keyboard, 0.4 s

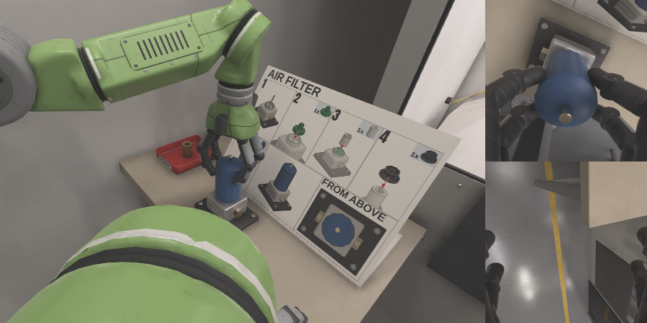R 47 340 90, 27 94 21, 73 -34 59, 126, tips 18 -74 147, 18 74 147, -18 74 147, -18 -74 147. L 1 333 438, -1 100 0, 89 1 -46, 36, tips 19 26 146, 18 -26 146, -18 -26 146, -18 25 145. Base. Camera 1338, 5 58 81, 100 -8 0

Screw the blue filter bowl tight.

L> e45 x14
